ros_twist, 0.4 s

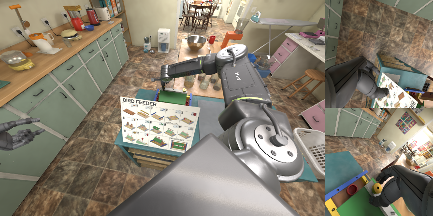R 598 -391 170, -1 0 -100, 85 -53 -1, 42, tips 12 12 105, 20 67 106, 5 66 105, -8 33 55, -18 33 50. L 504 202 356, 22 -89 -40, 2 -41 91, 25, tips 13 -13 105, 13 -66 106, 6 -37 62, -8 -34 56, -18 -33 50. Base. Head -35 52. Camera 115 -43 685, 50 -35 -79, -57 -82 0

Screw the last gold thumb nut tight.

right_twist: {linear: {x: -0.003, y: -0.002, z: 0.000}, angular: {x: 0.00, y: 0.02, z: 1.49}}
right_gripper: {position: 0.042}
right_thumb: {thumb_x: 0.000, thumb_y: 0.000, thumb_z: 0.000}
right_index: {index_x: 0.000, index_y: 0.000, index_z: 0.000}
right_middle: {middle_x: 0.000, middle_y: 0.000, middle_z: 0.000}
right_ring: {ring_x: 0.000, ring_y: 0.000, ring_z: 0.000}
right_little: {little_x: 0.000, little_y: 0.000, little_z: 0.000}
left_twist: {linear: {x: 0.000, y: -0.001, z: 0.000}, angular: {x: 0.00, y: 0.00, z: 0.00}}
left_gripper: {position: 0.025}
left_thumb: {thumb_x: 0.000, thumb_y: 0.000, thumb_z: 0.000}
left_index: {index_x: 0.000, index_y: 0.000, index_z: 0.000}
left_middle: {middle_x: 0.000, middle_y: 0.000, middle_z: 0.000}
left_ring: {ring_x: 0.000, ring_y: 0.000, ring_z: 0.000}
left_little: {little_x: 0.000, little_y: 0.000, little_z: 0.000}
cmd_vel: {linear: {x: 0.000, y: 0.000}, angular: {z: 0.000}}
head: {pan: 0.00, tilt: 0.00}
